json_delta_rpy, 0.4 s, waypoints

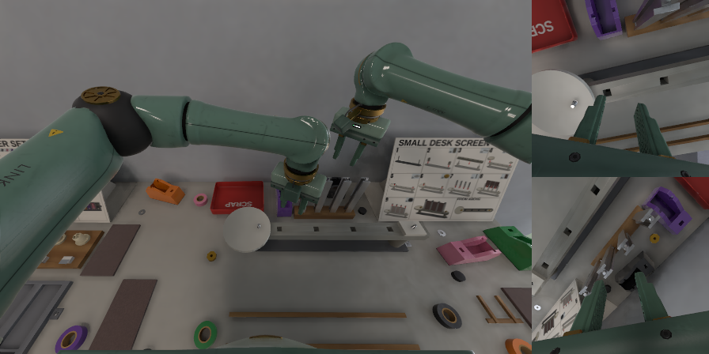R 515 -216 276, 0 0 -100, 60 80 0, 37. L 408 -70 201, 0 0 -100, -44 -90 0, 37. Base. Head 0 47. Camera 146 0 594, 68 0 -73, 0 -100 0

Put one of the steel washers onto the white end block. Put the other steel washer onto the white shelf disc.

{"right": {"position": {"x": -23.3, "y": -108.1, "z": -27.6}, "rotation": {"roll": 0.0, "pitch": 0.3, "yaw": -31.1}}, "left": {"position": {"x": 20.5, "y": 108.6, "z": -23.3}, "rotation": {"roll": 0.2, "pitch": 0.4, "yaw": -3.7}}, "base": {"forward": 0.0, "left": -0.1, "turn_left": 0.0}}
